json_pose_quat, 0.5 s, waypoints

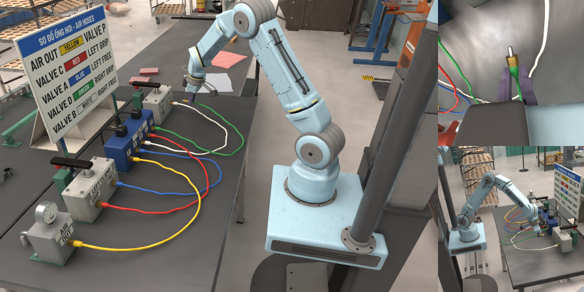R 538 -304 107, 25 -3 -97, -12 -99 0, 13. Base. Camera 199 798 692, 16 -80 -58, -98 -20 0
{"arm": {"position": [0.538, -0.304, 0.107], "rotation": [0.009, 0.990, -0.058, 0.126], "gripper": 0.013}, "base": [0.000, 0.000, 0.000]}

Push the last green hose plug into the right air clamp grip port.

{"arm": {"position": [0.600, -0.289, 0.055], "rotation": [0.000, 0.992, -0.005, 0.128], "gripper": 0.000}}
